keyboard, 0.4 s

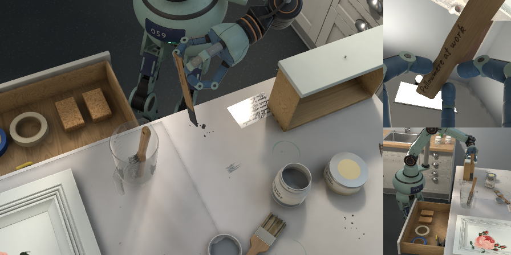R 21 769 611, -81 24 -53, 53 -8 -85, 29, tips 0 -27 133, 17 11 131, -16 11 131. Camera 1290, 4 85 53, 100 -5 0

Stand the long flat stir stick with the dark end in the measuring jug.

> a46 r2 s10 k4 q3 j13 x15
